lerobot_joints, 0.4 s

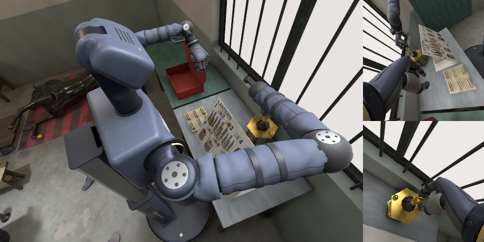R joints 97 27 -110 100 55 -72 95, 590 -92 1057, 0 -1 -100, 98 -20 0, 15, tips 15 31 125, 24 59 126, 6 62 126, -9 40 66, -22 39 59. L joints 83 71 -81 97 125 -75 -68, 471 296 1127, 0 -7 -100, -1 100 -7, 7, tips 16 -31 125, 15 -62 126, 6 -44 75, -10 -40 66, -22 -39 60. Torso joints 813. Base. Camera 52 -373 1733, 21 57 -79, 85 -51 -14
{"right_j1.pos": 97.3, "right_j2.pos": 27.0, "right_j3.pos": -110.1, "right_j4.pos": 100.0, "right_j5.pos": 54.8, "right_j6.pos": -72.1, "right_j7.pos": 95.2, "right_grip.pos": 15, "right_thumb_x.pos": 15.5, "right_thumb_y.pos": 30.8, "right_thumb_z.pos": 124.6, "right_index_x.pos": 24.2, "right_index_y.pos": 59.3, "right_index_z.pos": 125.9, "right_middle_x.pos": 6.1, "right_middle_y.pos": 62.0, "right_middle_z.pos": 125.6, "right_ring_x.pos": -9.5, "right_ring_y.pos": 39.8, "right_ring_z.pos": 65.5, "right_little_x.pos": -21.6, "right_little_y.pos": 38.8, "right_little_z.pos": 59.3, "left_j1.pos": 82.7, "left_j2.pos": 70.8, "left_j3.pos": -80.5, "left_j4.pos": 96.7, "left_j5.pos": 125.3, "left_j6.pos": -75.4, "left_j7.pos": -68.0, "left_grip.pos": 7, "left_thumb_x.pos": 15.5, "left_thumb_y.pos": -31.0, "left_thumb_z.pos": 124.6, "left_index_x.pos": 15.3, "left_index_y.pos": -62.2, "left_index_z.pos": 125.7, "left_middle_x.pos": 5.9, "left_middle_y.pos": -44.0, "left_middle_z.pos": 74.7, "left_ring_x.pos": -9.7, "left_ring_y.pos": -39.9, "left_ring_z.pos": 66.1, "left_little_x.pos": -21.5, "left_little_y.pos": -39.3, "left_little_z.pos": 59.6, "t1.pos": 812.6, "forward.pos": 0.0, "left.pos": 0.0, "turn_left.pos": 0.0}

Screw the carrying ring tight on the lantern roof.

{"right_j1.pos": 96.9, "right_j2.pos": 26.2, "right_j3.pos": -109.5, "right_j4.pos": 99.5, "right_j5.pos": 55.1, "right_j6.pos": -74.8, "right_j7.pos": 98.6, "right_grip.pos": 4, "right_thumb_x.pos": 14.6, "right_thumb_y.pos": 38.9, "right_thumb_z.pos": 124.6, "right_index_x.pos": 24.2, "right_index_y.pos": 55.1, "right_index_z.pos": 125.2, "right_middle_x.pos": 6.2, "right_middle_y.pos": 60.4, "right_middle_z.pos": 125.2, "right_ring_x.pos": -9.5, "right_ring_y.pos": 39.9, "right_ring_z.pos": 65.6, "right_little_x.pos": -21.5, "right_little_y.pos": 38.8, "right_little_z.pos": 59.3, "left_j1.pos": 82.8, "left_j2.pos": 70.9, "left_j3.pos": -80.5, "left_j4.pos": 97.0, "left_j5.pos": 125.3, "left_j6.pos": -75.5, "left_j7.pos": -67.9, "left_grip.pos": 7, "left_thumb_x.pos": 15.7, "left_thumb_y.pos": -30.1, "left_thumb_z.pos": 124.7, "left_index_x.pos": 15.4, "left_index_y.pos": -62.3, "left_index_z.pos": 125.8, "left_middle_x.pos": 6.6, "left_middle_y.pos": -43.8, "left_middle_z.pos": 73.7, "left_ring_x.pos": -9.8, "left_ring_y.pos": -40.0, "left_ring_z.pos": 65.6, "left_little_x.pos": -20.9, "left_little_y.pos": -39.4, "left_little_z.pos": 58.9, "t1.pos": 812.5, "forward.pos": -0.1, "left.pos": 0.0, "turn_left.pos": 0.0}
